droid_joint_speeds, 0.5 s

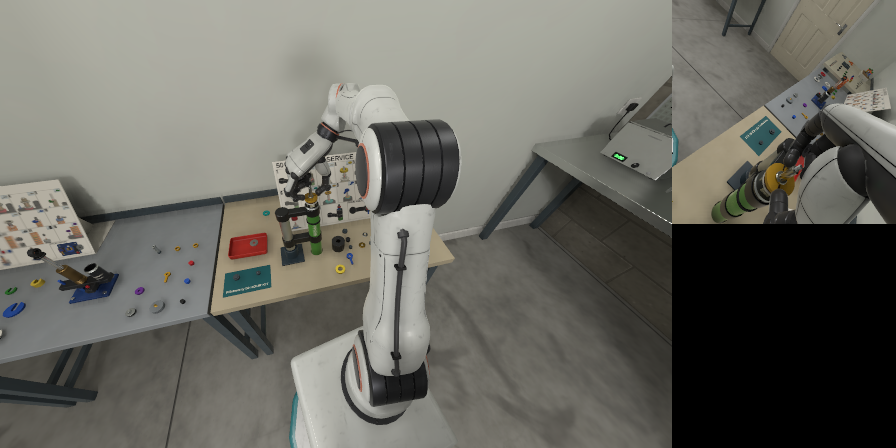R joints 15 16 89 0 108 -149, 555 -10 1044, 0 0 -100, -8 100 0, 19, tips 24 37 155, 24 93 156, 9 62 95, -14 58 84, -31 58 76. Torso joints 455. Base. Head -23 48. Camera 14 125 1521, 62 -26 -74, -39 -92 0

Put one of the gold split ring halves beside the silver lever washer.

[-0.01, 0.03, -0.05, -0.01, 0.02, 0.01, 0.97, 0.000, 0.000, 0.000, 0.000, 0.000, 0.000, 0.000, 0.005, -0.007, -0.002, 0.004, -0.006, -0.002, 0.001, -0.004, 0.000, 0.000, 0.000, 0.000, 0.00, 0.00]
